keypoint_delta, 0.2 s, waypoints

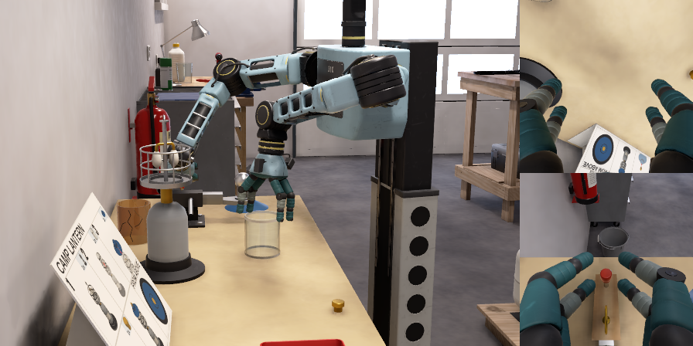R -253 514 2250, -8 50 86, 100 -1 9, 27, tips 19 -22 131, 19 21 131, -19 22 131, -19 -22 131. L 10 447 1584, -10 99 -13, 79 0 -61, 99, tips 19 58 131, 19 -57 131, -19 -57 132, -19 57 131. Base. Camera 614, 0 22 98, 100 0 0

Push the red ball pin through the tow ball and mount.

R499515523495499499504499499t500500501i500500500m500501500r500499500 L500500500496500502503500497t500499500i500501500r500500500 B500500500
